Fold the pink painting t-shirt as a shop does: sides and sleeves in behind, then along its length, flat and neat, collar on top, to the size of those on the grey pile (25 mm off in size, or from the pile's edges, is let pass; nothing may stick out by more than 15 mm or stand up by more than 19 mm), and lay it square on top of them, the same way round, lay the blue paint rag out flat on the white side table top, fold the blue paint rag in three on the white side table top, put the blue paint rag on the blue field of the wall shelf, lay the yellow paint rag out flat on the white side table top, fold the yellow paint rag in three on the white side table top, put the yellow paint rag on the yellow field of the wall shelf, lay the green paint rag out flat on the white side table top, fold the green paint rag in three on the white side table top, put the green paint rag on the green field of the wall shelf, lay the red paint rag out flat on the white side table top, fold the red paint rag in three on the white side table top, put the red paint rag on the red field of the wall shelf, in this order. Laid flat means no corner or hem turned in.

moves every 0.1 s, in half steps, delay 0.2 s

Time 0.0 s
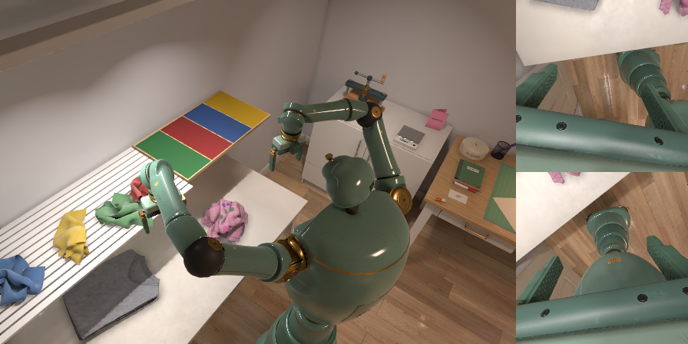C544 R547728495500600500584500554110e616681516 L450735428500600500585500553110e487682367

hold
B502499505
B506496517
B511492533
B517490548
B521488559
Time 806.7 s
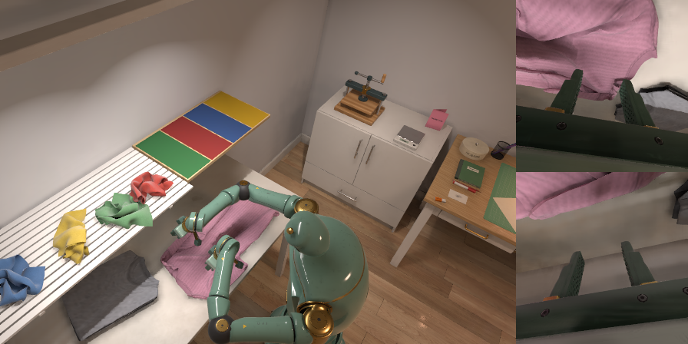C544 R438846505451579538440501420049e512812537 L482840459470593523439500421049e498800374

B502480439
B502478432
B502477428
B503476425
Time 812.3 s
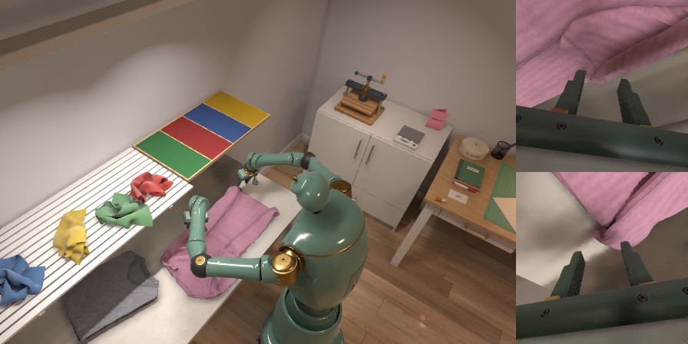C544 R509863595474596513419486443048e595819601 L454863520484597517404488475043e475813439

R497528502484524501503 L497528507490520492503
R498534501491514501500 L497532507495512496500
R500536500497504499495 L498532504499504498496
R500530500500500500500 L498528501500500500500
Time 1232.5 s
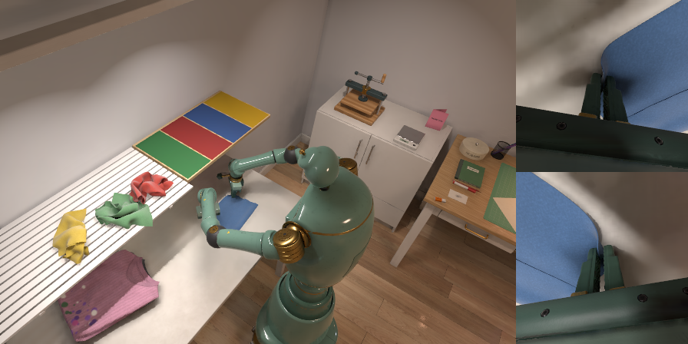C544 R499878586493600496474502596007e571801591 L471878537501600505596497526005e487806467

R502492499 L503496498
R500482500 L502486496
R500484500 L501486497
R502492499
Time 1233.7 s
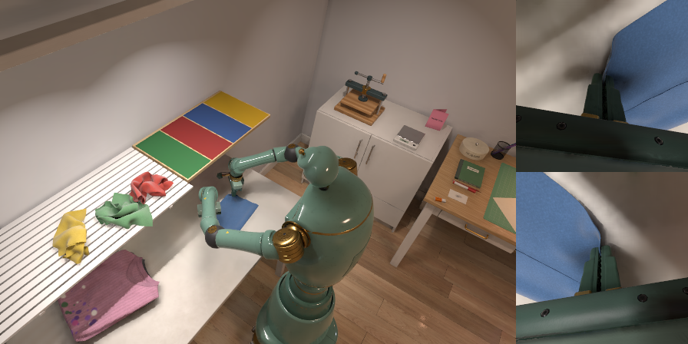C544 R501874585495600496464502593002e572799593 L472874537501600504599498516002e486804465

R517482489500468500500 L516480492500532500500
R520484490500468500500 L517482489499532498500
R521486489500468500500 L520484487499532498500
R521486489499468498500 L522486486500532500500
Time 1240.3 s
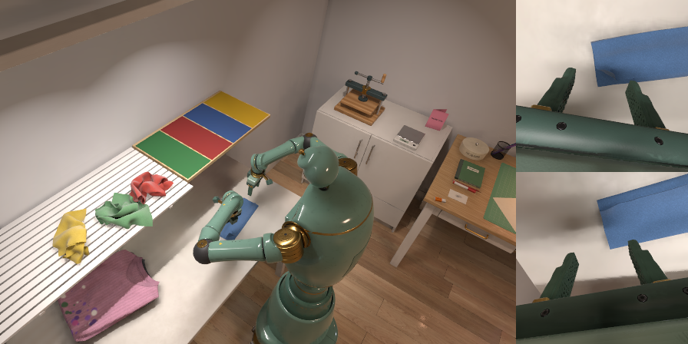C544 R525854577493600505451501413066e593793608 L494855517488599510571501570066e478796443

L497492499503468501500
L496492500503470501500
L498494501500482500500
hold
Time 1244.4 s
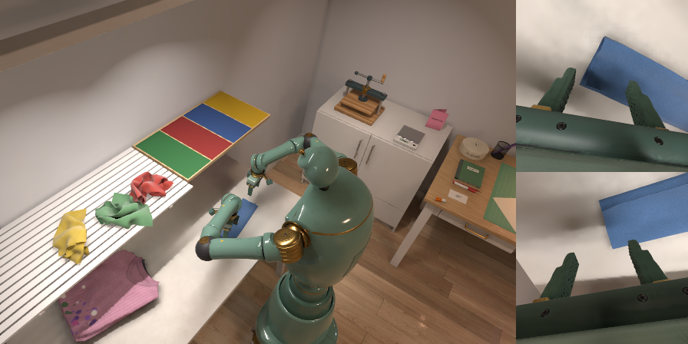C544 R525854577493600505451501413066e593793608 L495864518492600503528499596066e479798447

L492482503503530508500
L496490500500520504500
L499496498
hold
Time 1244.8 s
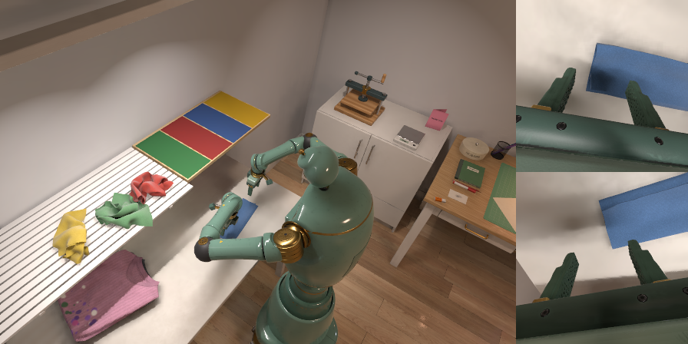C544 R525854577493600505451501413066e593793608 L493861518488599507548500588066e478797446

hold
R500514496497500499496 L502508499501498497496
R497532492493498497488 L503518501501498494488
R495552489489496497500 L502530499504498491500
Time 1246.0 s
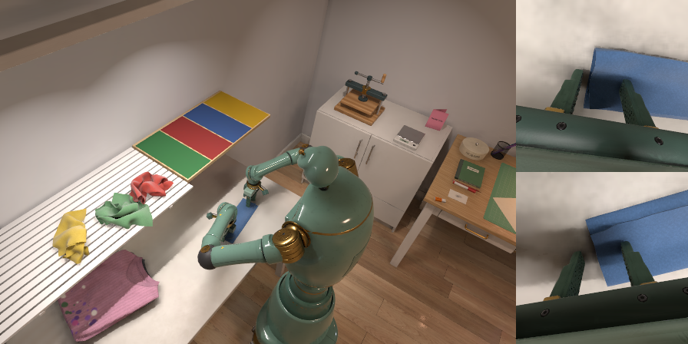C544 R523878574497600493453493412049e591807602 L493877518497600509548493587049e482807443

hold
R499504498500500500493 L501502502502500499493
R496506498500500500487 L502502503503498501486
R494506494 L501500506
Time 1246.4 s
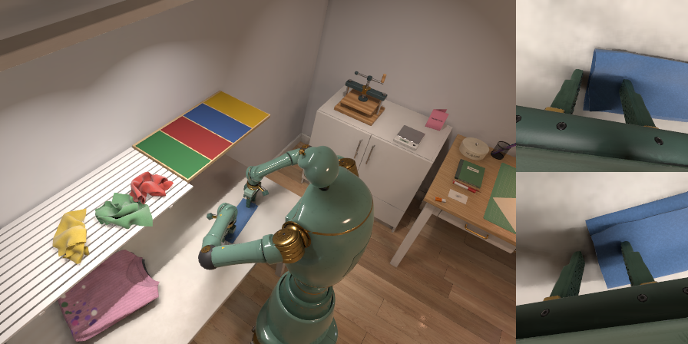C544 R523878574497600494453493412047e591807602 L493877518497600509548493587049e482807444

R494504494500500500493 L503500508502500499494
R493504493 L503500508
R496504493500500500491 L504500507500500500490
R496504490 L505500508500500500490
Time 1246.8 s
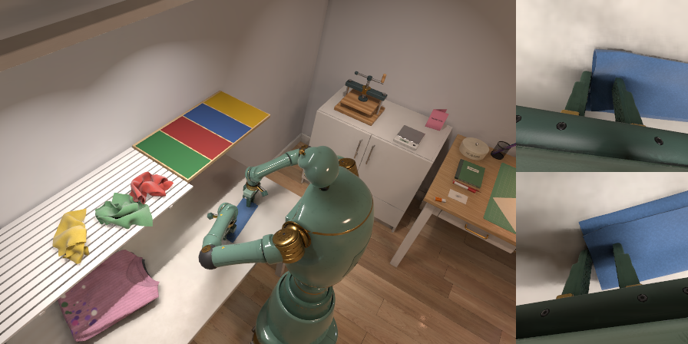C544 R522878573497600494453493412029e590807601 L494878519498599510547492588029e482807444

R497504492500500500494 L504502507500500500495
R497504492 L503502505
R499504494500500500492 L503502505500500500492
R497504492 L503500508
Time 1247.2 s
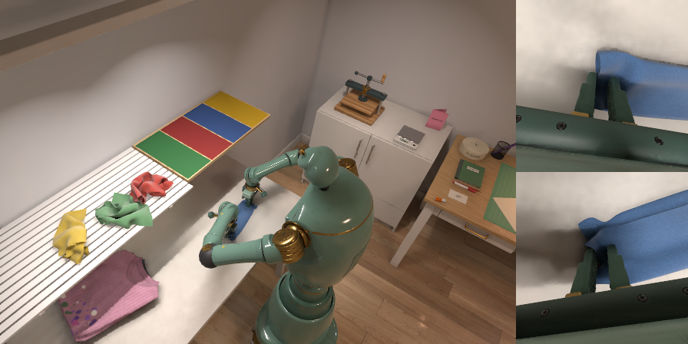C544 R521878571497600494453493412015e589807601 L495877520498599510547492588016e482807445

R499506494 L501504506498500501495
R500504496502500499495 L500504504
R499500498 L500504500
R500486500 L500490500
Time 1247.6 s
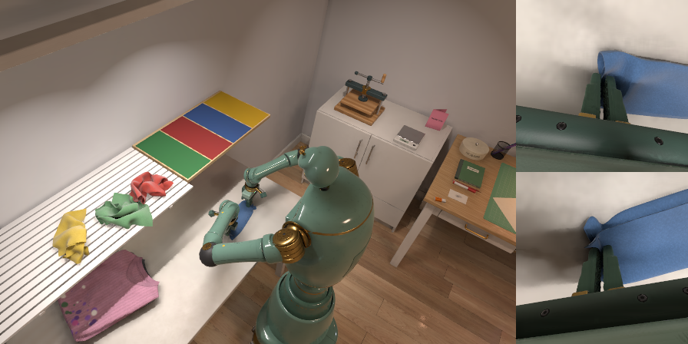C544 R520878570496600494453493412004e588807600 L495876522497599510548492588006e482807447

R502474499 L502476499
R500478500 L502480499
R502490499
L500498500
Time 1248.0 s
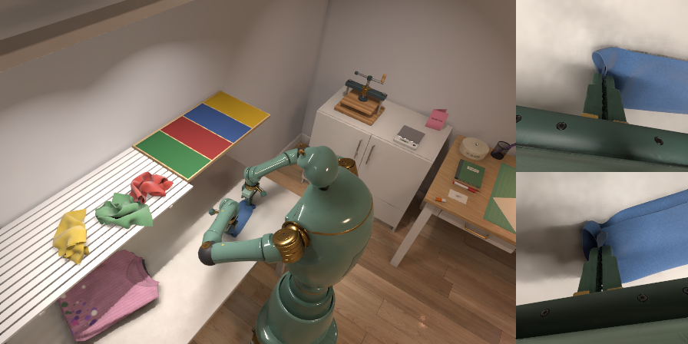C544 R520875570497600494453493412004e588806601 L496873522497599510548492588003e482806447

hold
R500500500
hold
R500496500 L500496500
R500484500e501486497 L500486500e507492496
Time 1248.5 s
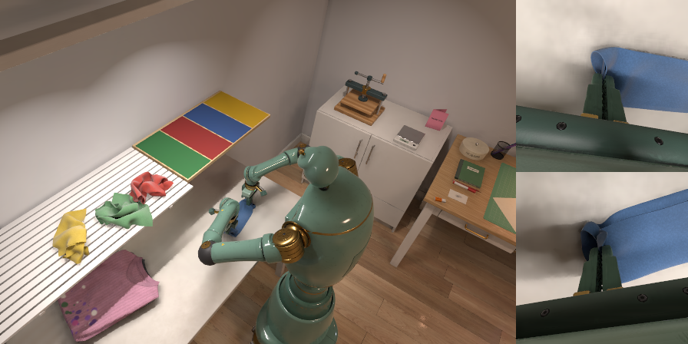C544 R520874570497600494453494412004e588805601 L495873522497599510548493588003e481805447

R500470500e505472492 L500470500e510476494
R500456500e505462490 L502456499501500502500e510460496
R502448499e505456492 L502448499e507452496
R502448499e506456494 L502448499e505452497
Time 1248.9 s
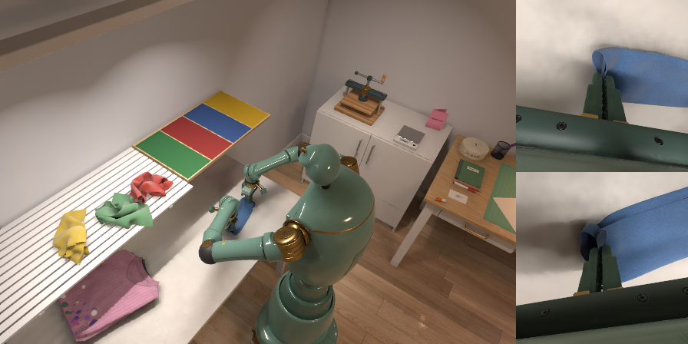C544 R520868570497600494453493412004e588800600 L495867522497599510548493588003e483800447

R500458500e505460492 L500458500e508458497
R500462500e504464491 L500462500e509460499
R499462498e504464491 L502462499e508460497
R502460499e505462492 L502460499e508460497
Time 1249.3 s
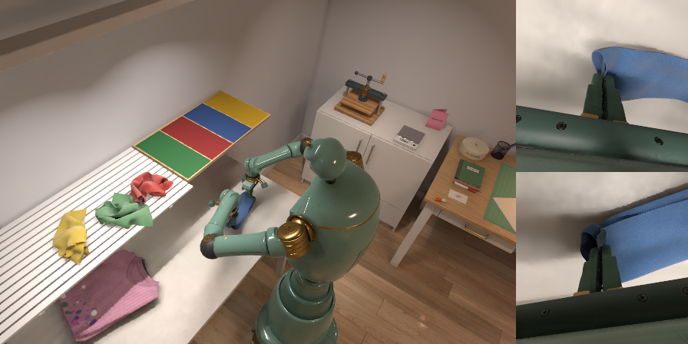C544 R520858570497600494453493412004e589791598 L495857522497599510548493588003e484790446

R502462499e505464492 L502462499e508462497
R500464500e505464492 L500464500e508462497
R500460500e505464492 L500462500e508460497
R502460499e505464492 L502462499e508460497
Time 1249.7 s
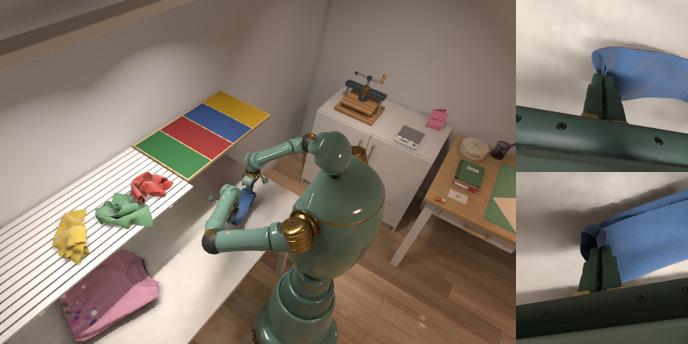C544 R520851570497600494453493412004e590785597 L495849522497599510548493588003e486784446

R502466499e504466491 L502464499e508462497
R500474500e503470489 L500472500e509466499
R500486500 L500486500
hold
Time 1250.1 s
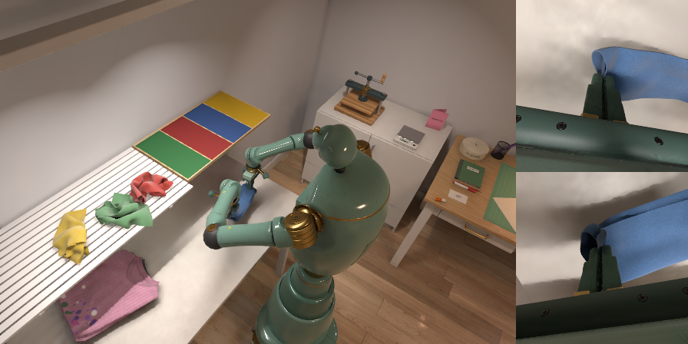C544 R520842570497600494453494412004e590775594 L495841522497599510548493588003e488773446

hold
hold
hold
hold
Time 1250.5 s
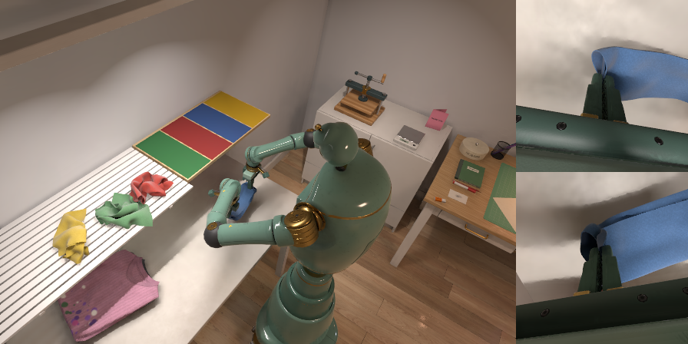C544 R520842570497600494453493412004e591775594 L495841522497599510548493588003e488773446

hold
hold
B501499496
B503498486
L503498501499500498500 B505496473
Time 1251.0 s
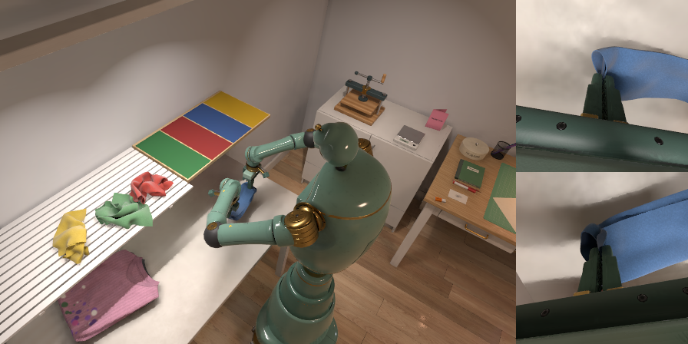C544 R520842570497600494453494412004e591775594 L495841522497599510548493588003e488773447

B507493460
L501500502500500500500 B509491449
R503498501498502501500 L501500502 B511489438
B512488433
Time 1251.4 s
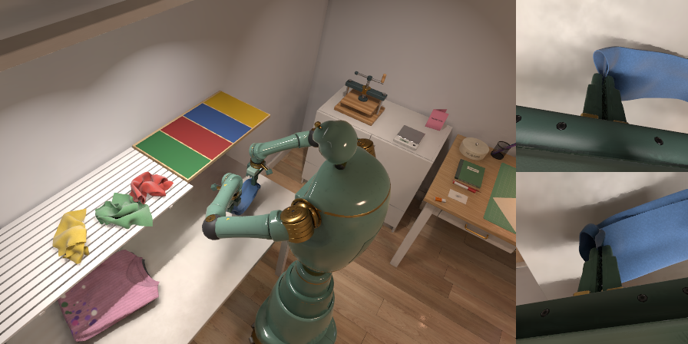C544 R529842581496600495445494417004e604775599 L499840535498599510556492583003e484773464

B513487427
R500500500 B513486425
B513486427
B512488431
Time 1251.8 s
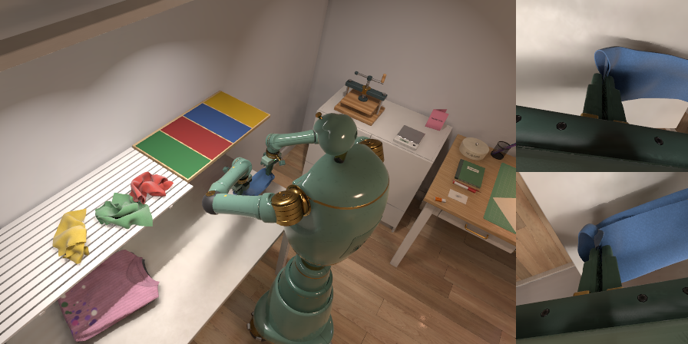C544 R547842598495600495430493429003e622775602 L510841559500599510570492571003e482773488

B511489438
B509491448
B507493459
B505495471
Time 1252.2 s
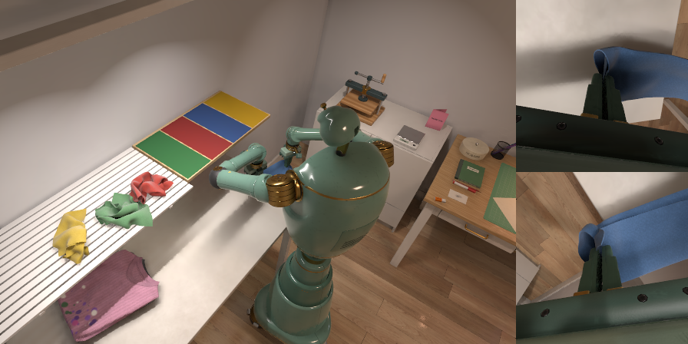C544 R575842616494600496416493446003e651775602 L530841586502599510584493554003e487773526

B503497485
hold
L499498498
hold
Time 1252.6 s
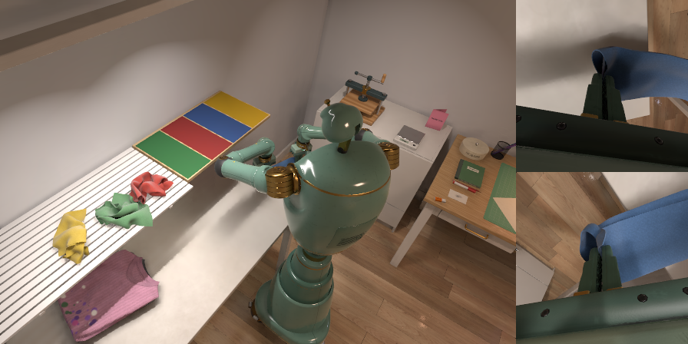C544 R585842620494600497412493453003e657775601 L538841594503599510588493547003e490773534

hold
R502496499 L502496499
R501484494499502503500 L502484499501502502500
R504468491500506504500 L500470500502506503500
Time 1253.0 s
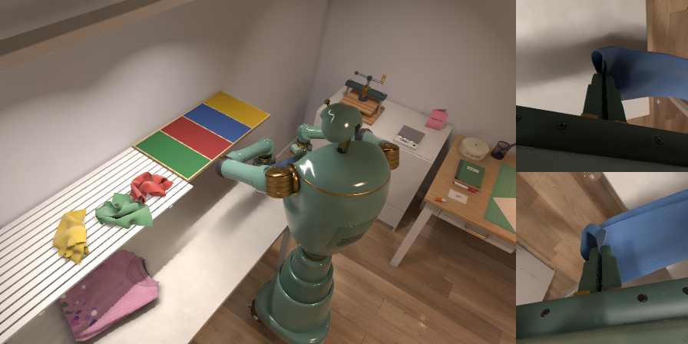C544 R585842620494600497412493453003e657775601 L538841594503599510588492547003e490773534

R507450484499508506500 L500450500503510505500
R509434480498510508500 L500432500504512507500
R507424481496512509500 L500424500503512508500
R507424481496512509500 L498426501503512508500
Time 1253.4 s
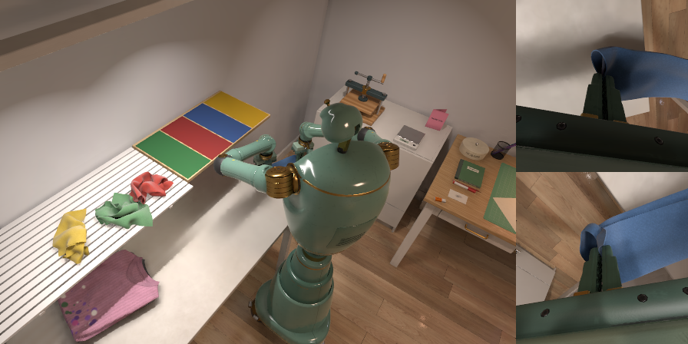C544 R585835618491600497411490456003e661772603 L538834594501599511590494543003e489769535

R507422481498510508500 L499426503503514508500
R509420480499510510500 L498424501503514508500
R506422480497512511500 L497422502504514507500
R503422479496512509500 L493422504504514507500
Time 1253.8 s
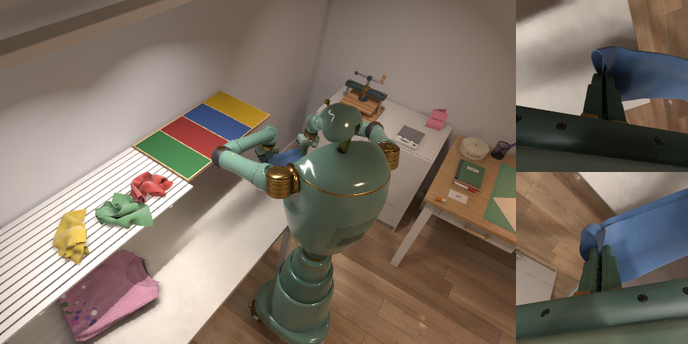C544 R587817614482598497408483464003e670763605 L537816594496599515594498533003e486757537

R500422477496512509500 L490424504503514508500
R495424477499512510500 L485424502503514508500
R488424477499512510500 L482424502503514508500
R485426479496512509500 L481424500503514508500
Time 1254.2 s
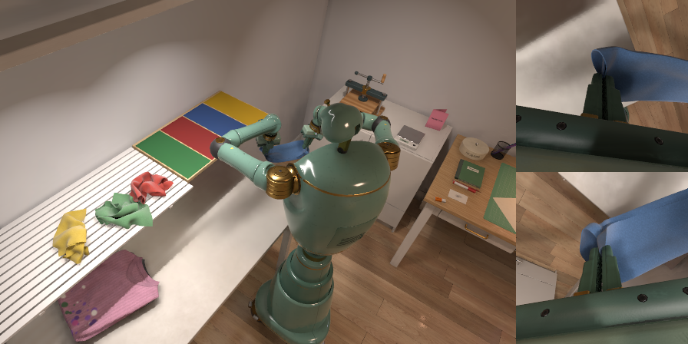C544 R588800609474597498407475473003e674754606 L536799595493598518597503523003e484746538

R485424479497512511500 L480426503505514508500
R483422477497512511500 L479426504505514508500e495464492
R482426478497512511500 L478428507504514510500
R478432480497512511500 L474432511503514508500
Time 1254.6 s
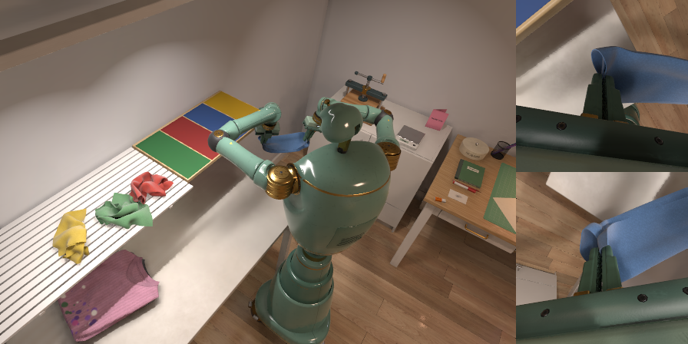C544 R585786605468595500407468481003e674748606 L532784595490597522599507514003e483738536

R467444485498512513500 L465444519504514510500
R451454490498514513500 L454458524506518510500
R437470494498516513500 L441472527506518510500
R427482496498516515500 L430480532505518511500
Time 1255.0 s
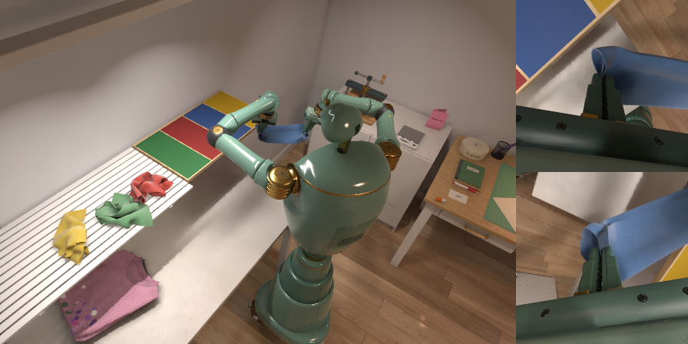C544 R578770601459591502409459491003e669739608 L525769599486595527599514501003e482732534

R423486498498516515500 L428482536506520510500
R425486500499518517500 L427482538507520512500
R425486500499518517500 L427482538507520512500
R426488499498516515500 L431486536507520512500
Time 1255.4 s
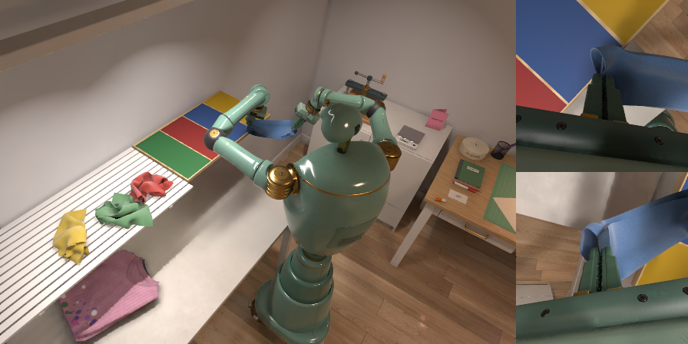C544 R565766600452587505412452501003e660738609 L512765605484593532597521489003e480734532

R426488502498516515500 L432490535507518512500e497528499
R424490503499518517500 L433494537507518512500
R423498505501518516500 L434498538507520512500
R423504508501518516500 L435500540507520512500
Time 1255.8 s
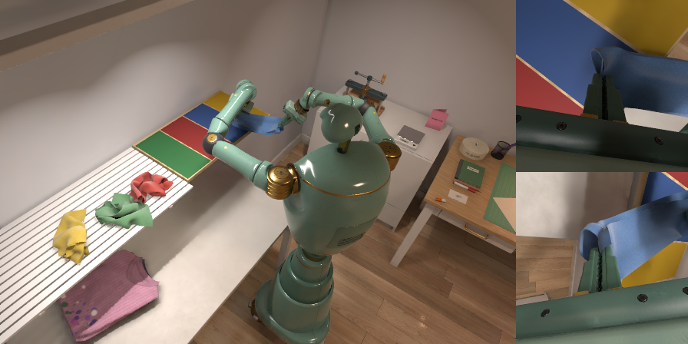C544 R546763601442581511420441514003e644739608 L494762614481590540592530475003e479740531

R423510508499518517500 L437504542507518512500
R424512510498516515500 L438506541507518512500
R422510511500516514500 L438508541507520512500
R422508511501516516500 L437510542509520511500
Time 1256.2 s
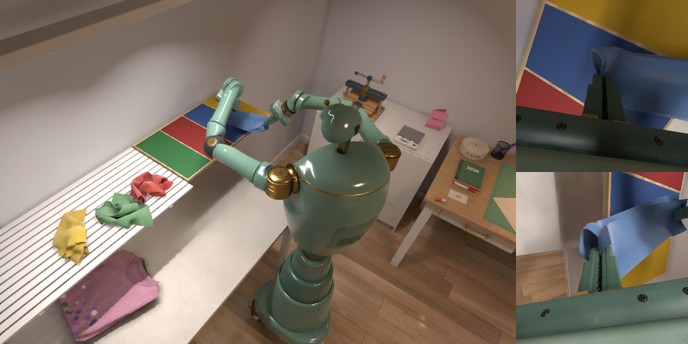C544 R529764602436574518430433525003e631742605 L480762623481586546584539463003e480744533

R424508510499518517500 L437510542509518511500
R426512510498518515500 L438512541507518512500
R436522511500514512500 L449516536507516512500
R449536513502510511500 L459522533507512507500
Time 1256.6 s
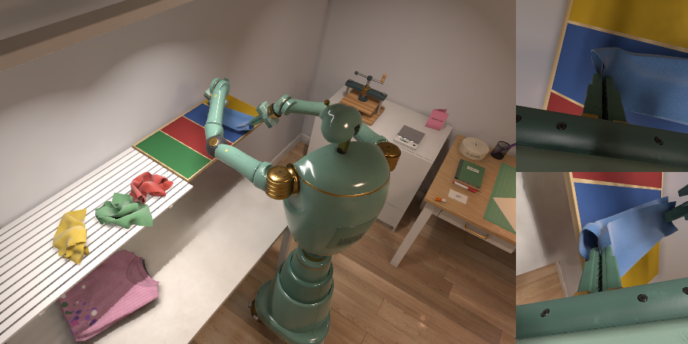C544 R514766604431568525439428533003e621745601 L467765631482583552576546454003e482745535

R462552514 L468528525
R473562514 L478532518502500503500
R483556511 L487528513
R491542508 L491520508
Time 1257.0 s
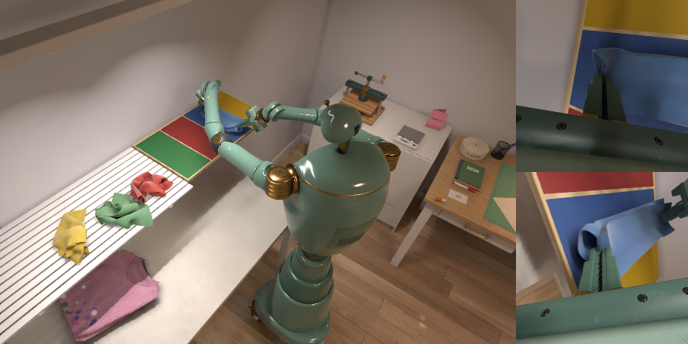C544 R502773607429564530447424537003e612750596 L457770638483581556570551449003e486745540

R498522504 L497510502
R501510502
hold
hold
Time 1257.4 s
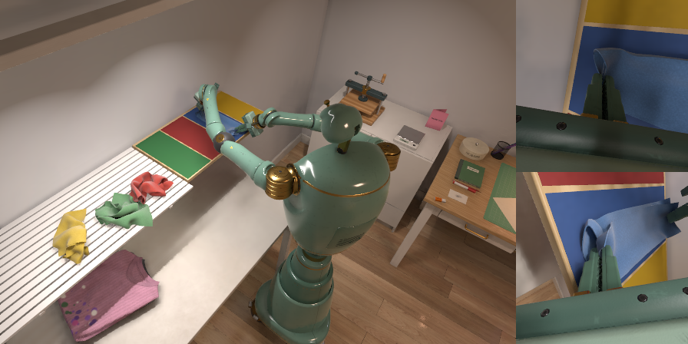C544 R499781609428563530448423536003e610754594 L455775640481580557569552450003e488746542

L498500501
R501510502496500498500 L498502501
R502504503490500492500 L498508501
R504498502485500483500 L497518499
R503500501483498480500 L496520498
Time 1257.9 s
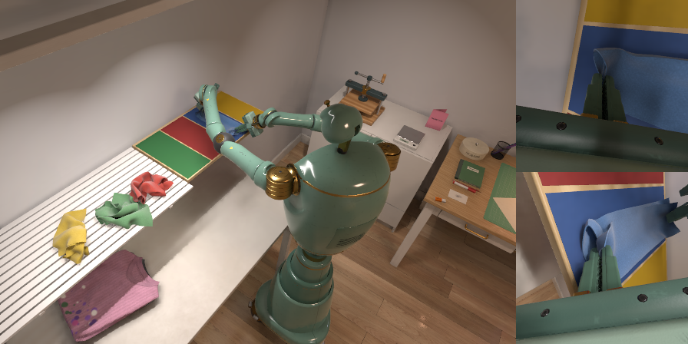C544 R499781609428563530448423537003e610754594 L455775640481580557569552450003e488746542

R503502498483498480515 L496516500501500502510
R507500493481498481509 L492506505505500504500
R513500490481498481507 L485500510508502509507
R518506487487498487500 L479496515511502514500
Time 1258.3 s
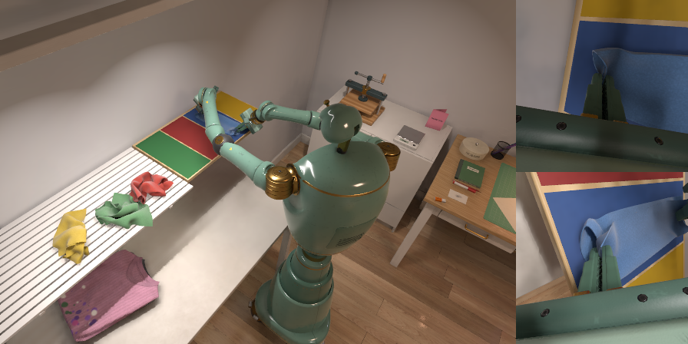C544 R500780609438576519437437546017e604749590 L453779640481580557569553450013e488749542

R523506481493498493500 L476496518513500518500
R533506477 L475496520513500518500
R538504474498500497500 L473492521513500518500
R535494476 L484478512
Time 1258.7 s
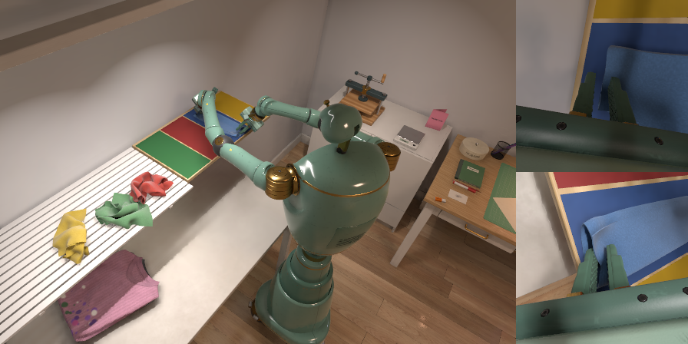C544 R503781606444582512431446549014e604748590 L449779643474573563563562454018e488750541

R527474479499500498507 L497460499502498503504
R528444480500500500500 L511442484
R531428481 L520434471501500502500e467484466
R520450487 L514456477
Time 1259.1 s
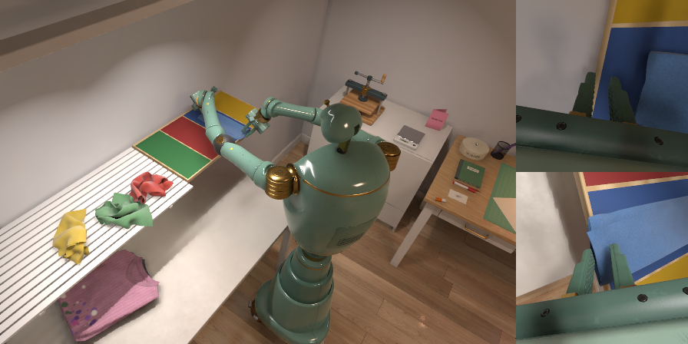C544 R510779601445583511431448550022e611748595 L446774645468567567558569457022e488749542

R506482494
hold
hold
hold
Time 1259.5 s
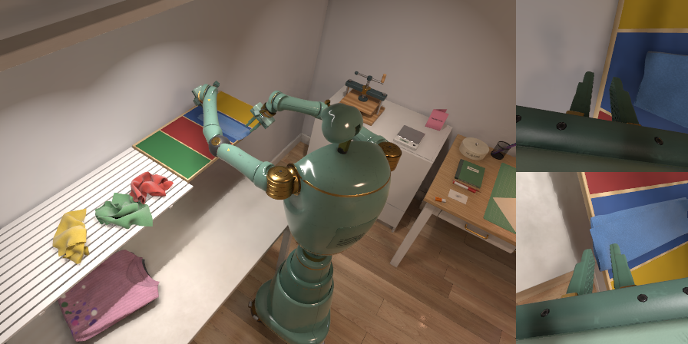C544 R514769598445583511431448550022e613742597 L448765641468567567558570458022e484746537

hold
hold
hold
hold
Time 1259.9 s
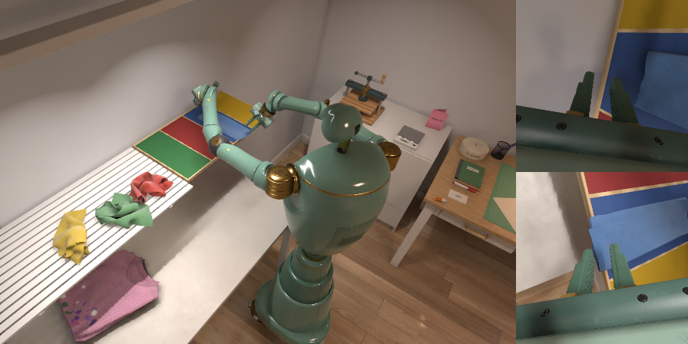C544 R514769599445583511431448550022e613742597 L448765642468567567558570458022e484746537

R502498499 L502498499
hold
R504496500 L504496500
hold
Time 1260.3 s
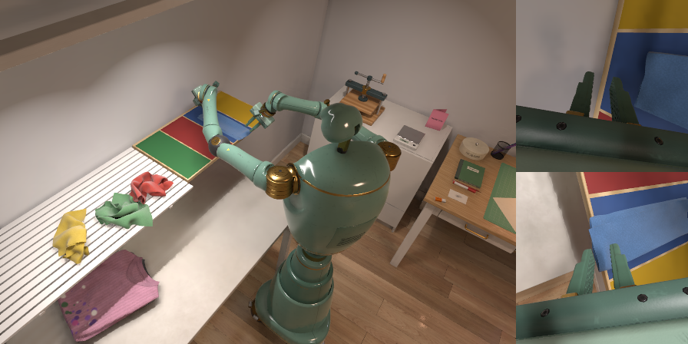C544 R514769599445583511431448550022e613742597 L448766642468567567558570458022e484746537

hold
hold
L530520484492498491489
L559542470483496484485
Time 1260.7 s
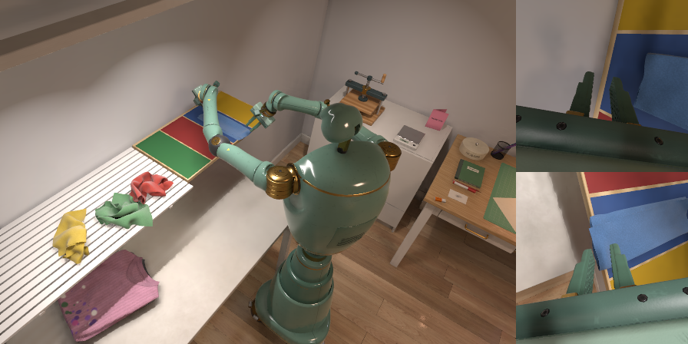C544 R514769599445583511431448550022e614742597 L449765642468567567558570458022e484746537

L560554467486496490500
L544556473
L523550483499500498500
L507540496
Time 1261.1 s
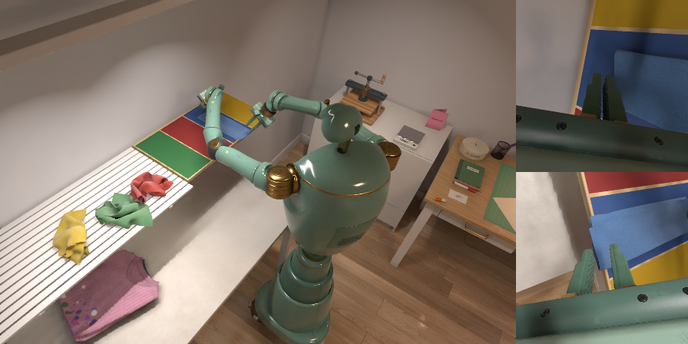C544 R514769599445583511431448550022e614742597 L458772637471574561563563454005e482750534

L493522507
R502500499 L484506512
L476506518
L471506521
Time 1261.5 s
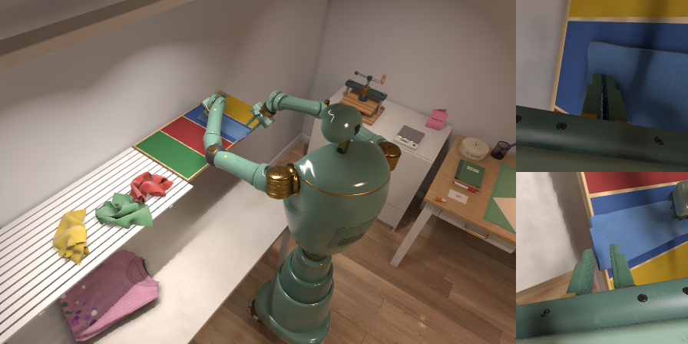C544 R514768599445583511431448550022e614742597 L460780636472574561564562454004e482754533

L471506521
L474504519
L481490512
L493470504500500500517
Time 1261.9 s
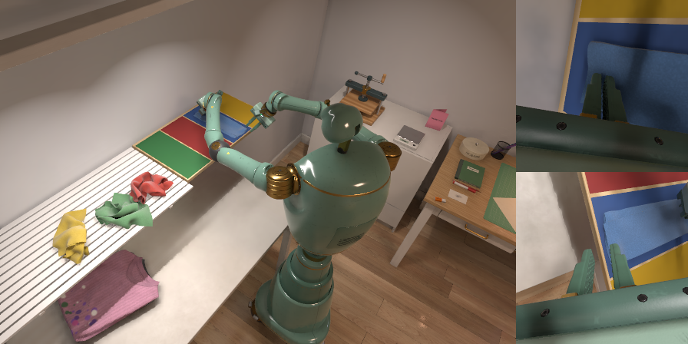C544 R514769599445583511431448550022e614742597 L454780640472574561564562454004e486752539

L507436489500500500500
L517416475
L513440480
L505478492
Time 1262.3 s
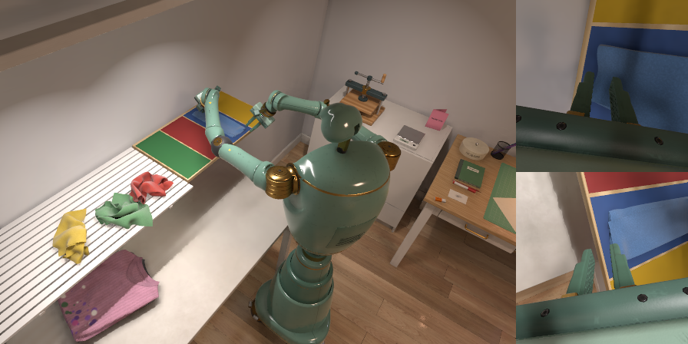C544 R514769599445583511431448550022e614742597 L453774641472575561564561454021e486749539

hold
hold
hold
hold
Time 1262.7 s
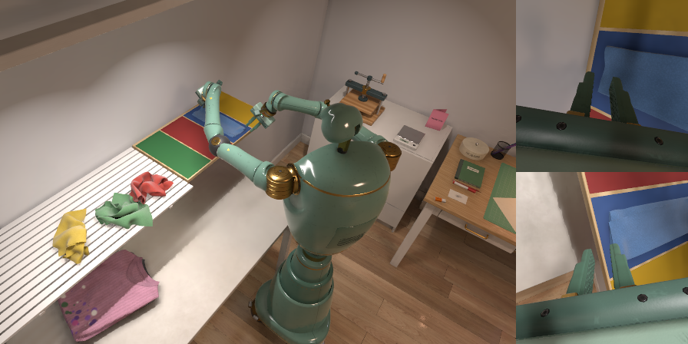C544 R514769599445583511431448550022e614742597 L454766638472575561564561454021e484746537

L503514524499498503485
L504530552500498504500
L508534561501498506500
L508532554500496507500
